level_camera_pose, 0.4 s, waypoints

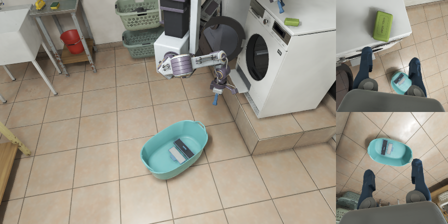R 225 874 829, -2 100 -2, -41 -2 -91, 72. L 657 644 1339, 52 83 -19, -35 0 -94, 72. Base. Camera 1868, -4 76 65, 100 5 0
R556719457498600498459498409072 L664661585552583481465500406072 B500500500

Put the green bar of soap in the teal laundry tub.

B520523516
